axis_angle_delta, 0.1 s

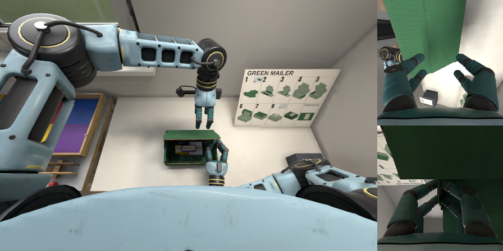R 328 -117 912, 100 -7 3, 7 100 6, 0, tips 19 -8 130, 19 5 129, -19 6 130, -19 -6 130. L 383 -52 1028, -26 1 -97, 97 0 -26, 58, tips 19 37 131, 19 -37 131, -19 -37 131, -19 37 131. Base. Head 0 62. Camera 117 -1 1473, 47 0 -88, 0 -100 0

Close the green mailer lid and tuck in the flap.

right position: 0.0 0.0 -0.2; rotation: 0.56 0.83 -0.01 0.6; gripper: 0.0; thumb: 0.0 2.2 -1.3; index: 0.0 -3.0 -2.2; middle: 0.0 -3.1 -2.2; ring: 0.0 3.3 -2.4
left position: -1.5 -2.1 -0.8; rotation: -0.80 -0.58 0.17 0.9; gripper: 5.8; thumb: 0.0 0.0 0.0; index: 0.0 0.0 0.0; middle: 0.0 -0.1 -0.1; ring: 0.0 0.0 0.0
base: 0.0 0.0 0.0
